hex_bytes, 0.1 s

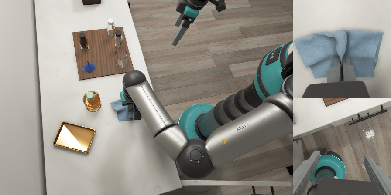R 170 552 507, -13 99 3, 18 0 98, 80. L 23 750 281, 0 100 0, 96 0 27, 3. Camera 765, 10 91 40, 99 -11 0

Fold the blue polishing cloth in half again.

8008008008008008000047FA8047D17EC80881BFFF
